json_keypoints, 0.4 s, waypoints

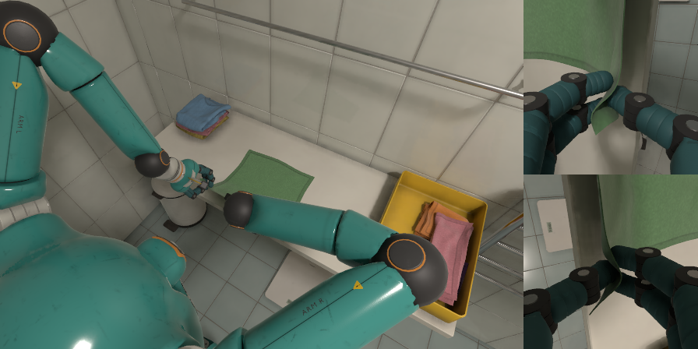R 414 -76 963, 46 11 -88, 88 5 46, 0, tips 0 -4 143, 12 6 144, -12 7 145. L 401 126 963, 47 -5 -88, -88 -5 -47, 0, tips 0 6 143, 12 -6 145, -12 -6 145. Base. Camera 97 -316 1667, 48 37 -79, 59 -81 -2
{"right": {"points": [359.4, -88.8, 1069.2, 405.4, -76.0, 958.6, 423.1, -75.0, 967.9], "thumb": [0.0, -4.3, 143.0], "index": [11.5, 6.4, 144.4], "middle": [-11.5, 6.6, 145.0]}, "left": {"points": [344.2, 131.8, 1069.1, 391.8, 125.7, 958.7, 409.4, 126.7, 968.0], "thumb": [0.0, 5.6, 143.0], "index": [11.5, -6.5, 145.2], "middle": [-11.5, -5.9, 145.2]}, "base": [0.0, 0.0, 0.000]}

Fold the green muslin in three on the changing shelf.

{"right": {"points": [377.7, -87.4, 1120.4, 408.9, -75.6, 1004.7, 427.6, -74.5, 1011.6], "thumb": [0.0, 4.7, 138.4], "index": [11.5, -0.5, 141.5], "middle": [-11.5, -0.8, 141.5]}, "left": {"points": [362.6, 132.2, 1119.7, 395.8, 124.8, 1004.2, 414.5, 126.0, 1011.2], "thumb": [0.0, -4.1, 138.1], "index": [11.5, 1.2, 141.9], "middle": [-11.5, 3.0, 141.2]}, "base": [0.7, 0.0, 0.000]}
